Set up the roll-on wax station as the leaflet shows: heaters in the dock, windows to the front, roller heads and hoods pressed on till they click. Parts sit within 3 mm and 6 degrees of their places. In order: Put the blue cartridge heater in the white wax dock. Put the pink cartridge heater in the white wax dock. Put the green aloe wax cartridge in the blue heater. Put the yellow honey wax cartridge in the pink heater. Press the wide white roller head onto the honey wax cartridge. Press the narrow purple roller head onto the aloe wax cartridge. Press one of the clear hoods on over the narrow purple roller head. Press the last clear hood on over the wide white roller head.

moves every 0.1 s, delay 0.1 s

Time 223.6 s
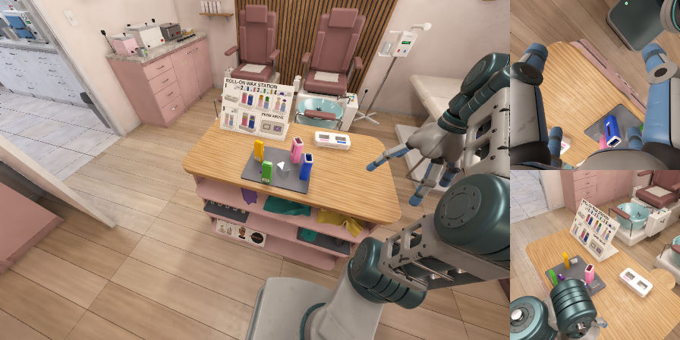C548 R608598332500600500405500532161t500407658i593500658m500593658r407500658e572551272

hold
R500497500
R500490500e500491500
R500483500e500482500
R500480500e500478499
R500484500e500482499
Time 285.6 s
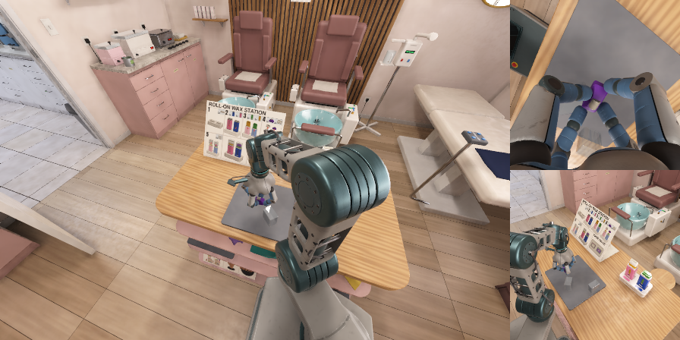C548 R506649349500600501551500586017t500481654i530500658m500517653r469500658e528551288

R553485527m500490495
R552485527t500507497m500489494r520500490
R553483526t500505499i492500497m500491496r507500498
R498501499500500500500t500493506i510500508m500508507r489500509
Rt500494506m500507506r490500508
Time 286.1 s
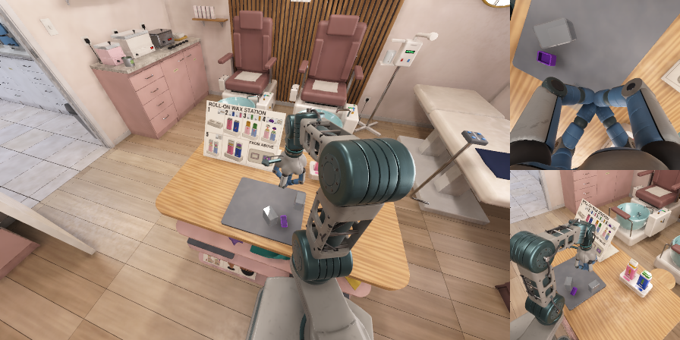C548 R534640362499600500551500586005t500487652i509500649m500511651r491500649e539551294

Rt500497504i506500506m500504505r493500506
Rt500501499i499500500m500498499r501500500
R503500500t500509496i487500494m500487494r513500494
Rt500514493i479500488m500479488r521500488
R499502496500502500500t500497502i504500502m500504502r496500502
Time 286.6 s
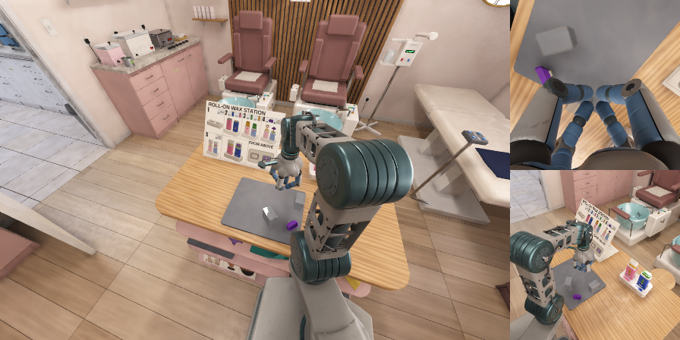C548 R528643359499600500551500586010t500485655i514500655m500513655r486500655e536551293

R503505491500505500500t500496502i503500502m500503502r497500502
R507509480500511500500t500493502i506500502m500506502r493500502
R510512470500517500500t500487501i514500502m500514502r486500502
R513516460500522500500t500479501i523500502m500523502r477500502
R516518454500525500500t500481501i522500501m500522501r479500501
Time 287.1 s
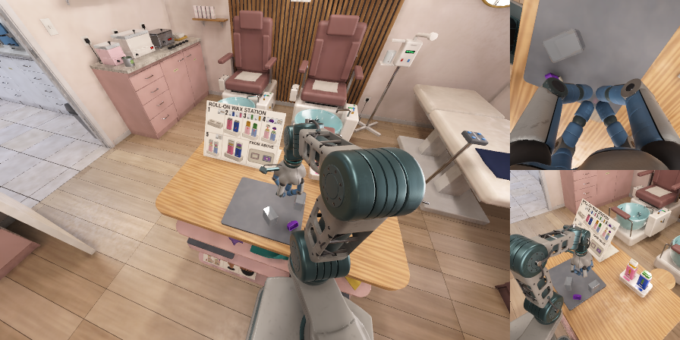C548 R531646352499600500564500577019t500479657i518500656m500518656r482500656e537550286

R513516461500521499500
R508512476499513499500e493502483
R505510486499508500500e482500494
R503510489499507500500e469499498
R503509487499507499500e467498500
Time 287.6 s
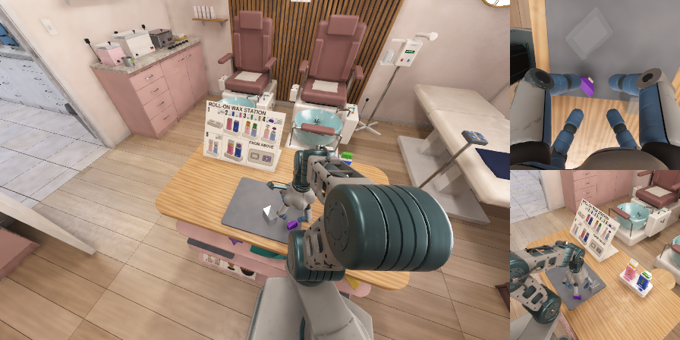C548 R536654335500600501585500553060t500461658i539500657m500539657r461500657e533552273

R503509487500506499500e475498501
R504511490500505500500e485498504
R503512494500503500500e491499507
R501507498
hold
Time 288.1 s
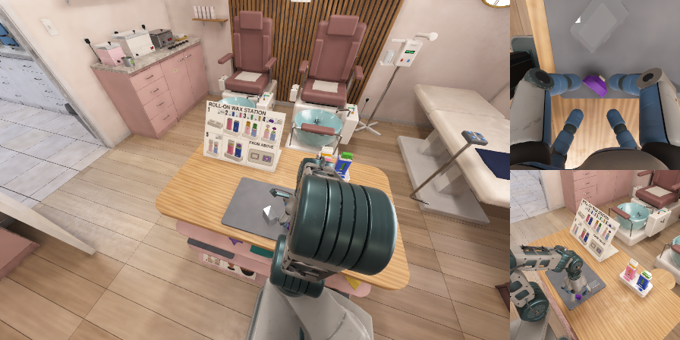C548 R537660329499600500590501545060t500461658i539500657m500540657r461500657e521551275

hold
hold
R500504500
R500508500500499500500
R500515501500498500500
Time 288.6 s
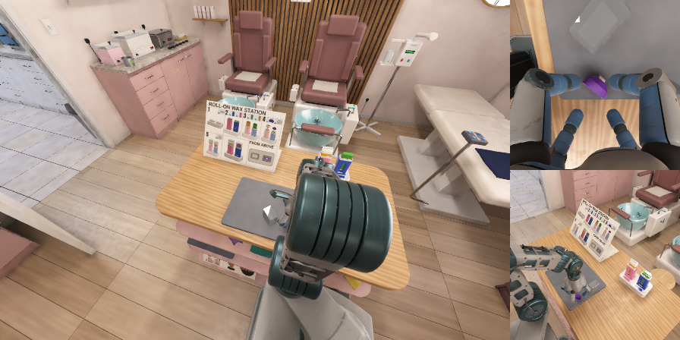C548 R538661329500600500590500545060t500461658i539500657m500540657r461500657e521551275

R500520500
R500518500
R499511500
R500505500
R500502499
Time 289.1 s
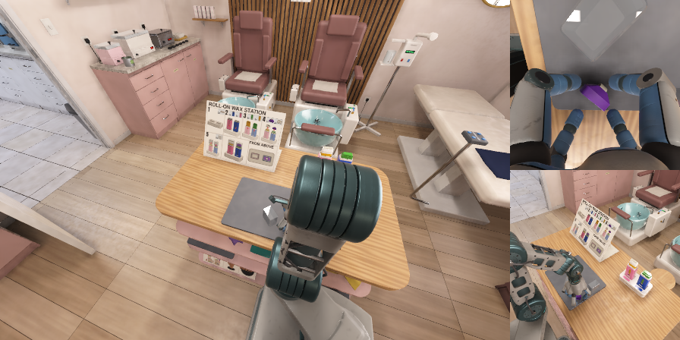C548 R537669329500600500589500546060t500461658i539500657m500540657r461500657e523551283

hold
Rt500506500i495500500m500494500r505500500
Rt500502500i499500500m500498500r501500500
Rt500505499i494500499m500493499r506500499
Rt500506500i496500500m500495500r504500500
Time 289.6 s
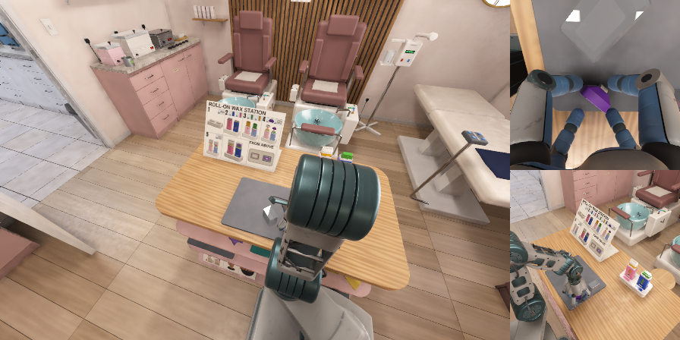C548 R537670329500600500589500546054t500464658i537500657m500536657r463500657e522551283

Rt500505500
Rt500504501i497500501m500496501r503500501
Rt500501500i496500501r503500501
Ri499500500m500499499r501500500
Rt500504498i496500498m500495497r503500498
Rt500508497i493500497m500490496r508500497
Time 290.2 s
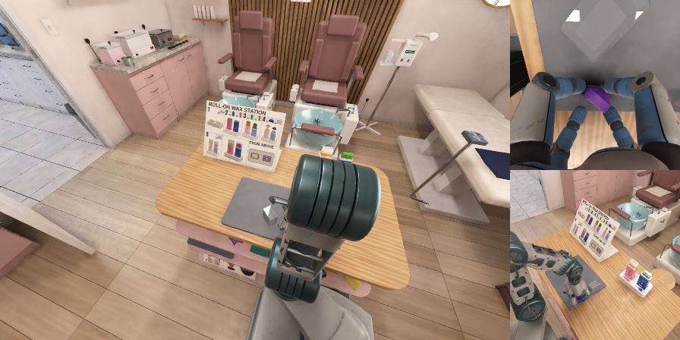C548 R537669329500600500589500546044t500469658i531500657m500532658r469500657e522551283

Rt500509497i490500496m500487496r510500496
hold
Rt500508497i495500498m500487495r505500498
Ri498500499
Rr501500500
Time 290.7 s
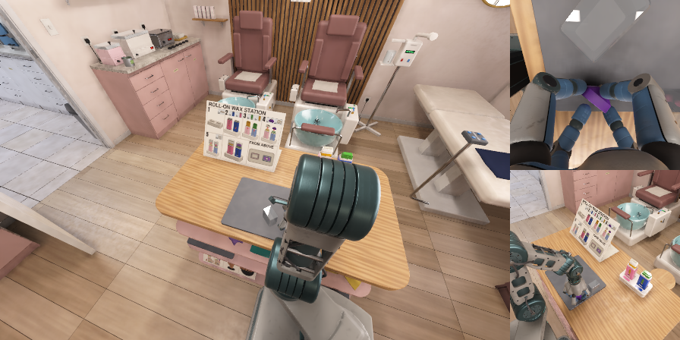C548 R537669329500600500589500546041t500471657i522500654m500531657r479500653e522551283

hold
R500499500
R500497500500499500500
R501495500500496500500e494500497
R502496499500491500500e493501498
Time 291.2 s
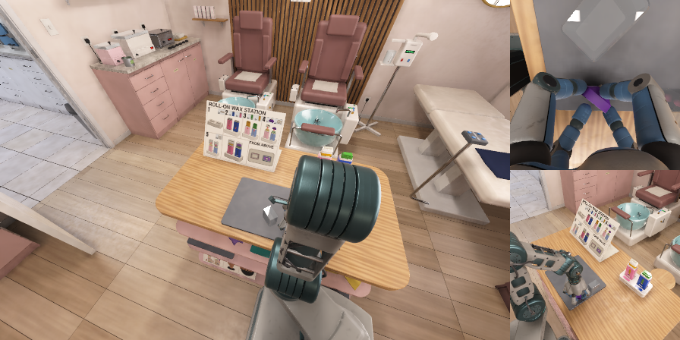C548 R537669329500600500588500547041t500471657i522500654m500531657r480500653e522551283

R502497498500486500500e494501498
R503498499500481500500
R503499498500478499500e496501498
R504499498500476499500
R503499497500476500500e496502499
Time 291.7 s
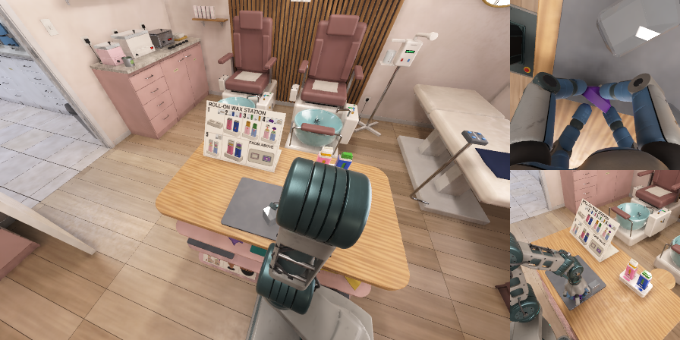C548 R539668328500600500569500573041t500471657i522500654m500531657r480500653e519551281

R504500498500477500500
R503502498500479499500e497503500
R503502499500483499500
R502503498499488500500
R502504499500493500500
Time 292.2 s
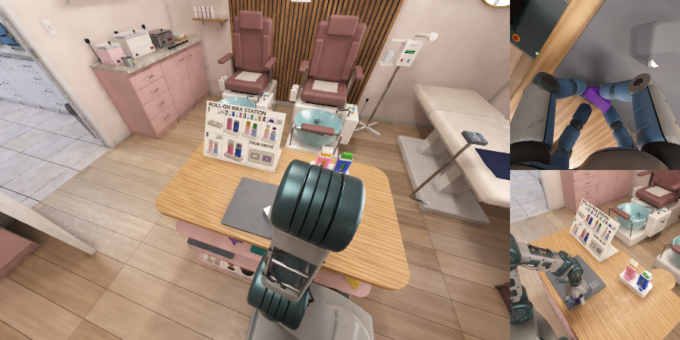C548 R540668328500600500537500593041t500471657i522500654m500531657r480500653e518552281

R501504500500497500500
Rm499487495
Rm499487495
Ri499501500m499487495
Rm499487495
Rt500504499m499493498
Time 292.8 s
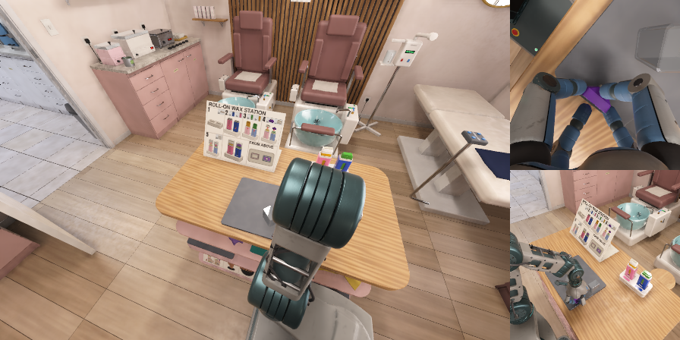C548 R541669327500600500533500594041t500471657i522500654m500531657r480500653e519552282

Rt500501500i500500499m500499500
Rt500498500i502500500m500502500r498500500
Rt500496499i504500500m500504499r496500500
Rt500493500i509500502m500507500r490500502
Rt500493500i511500503m500506500r488500503
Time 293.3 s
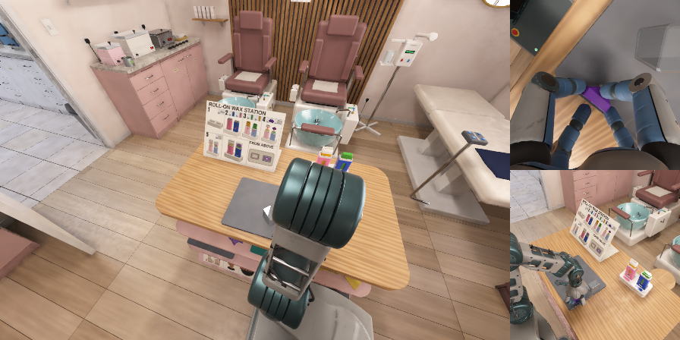C548 R541669327500600500533500594046t500468657i524500654m500533657r478500653e519552282

Rt500496500i510500502m500503500r489500503
Ri507500502r492500502
Rr495500501
Ri503500501r497500501
R500496500r498500501
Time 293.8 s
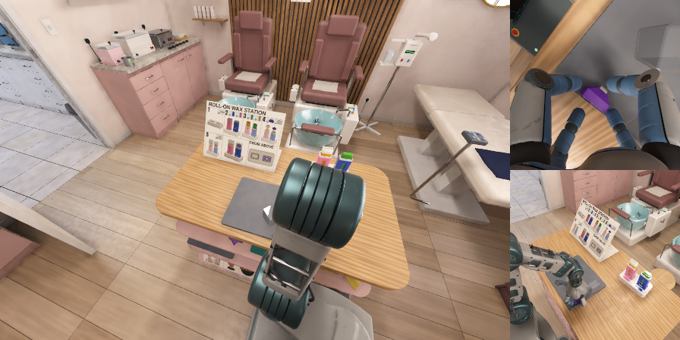C548 R541669327500600500533500594057t500462657i536500657m500538657r464500657e519552282

R500490500
R500487500
R500489500
R499491500500504500500
R496492501500510500500
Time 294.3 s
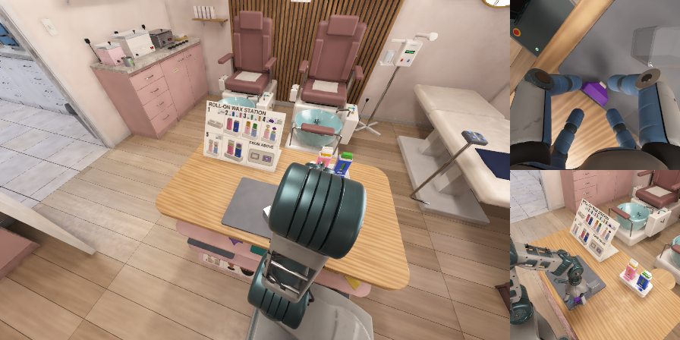C548 R541665327500600500533500594057t500462657i538500657m500538657r462500658e517551279

R494494502500516499500
R492496503500521499500
R490497504500525499500t500489500i512500500m500511500r488500500
R490498504500527499500t500485500i515500500m500515500r485500500
R490499503500527499500i513500500
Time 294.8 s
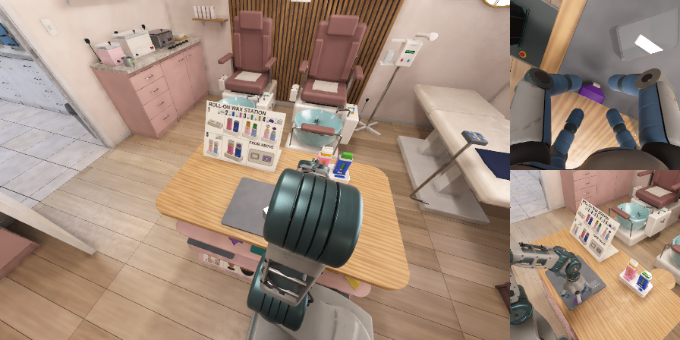C548 R537662329502600500561499579062t500459657i540500657m500540657r460500658e515551277

R491499503500525499500t500494500
R492499503500521499500
R494500502500515500500
R497500501500508500500r499500500
R499500500500503500500
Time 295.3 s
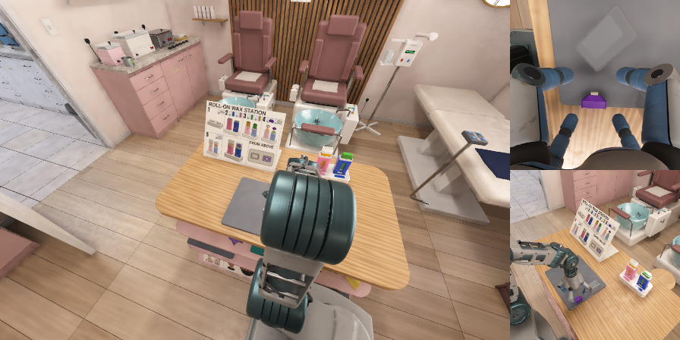C548 R533661330503600499588498548087t500447657i553500657m500553657r448500658e514552277

hold
hold
hold
R501503500500501500500
R501508499
R501513499e500504506
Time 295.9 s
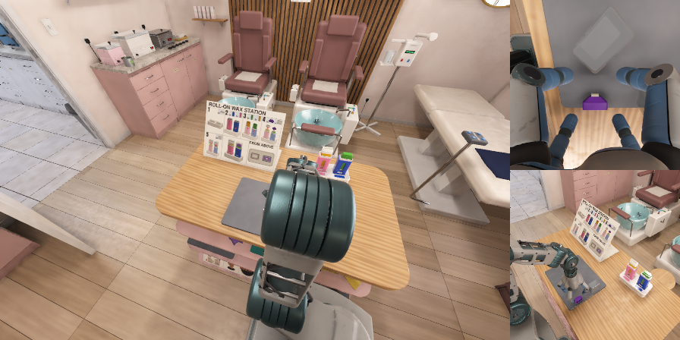C548 R533662330503600498590498544087t500447657i553500657m500553657r447500658e514552277

R501516500
R500514499
R500510500
R500505500
hold
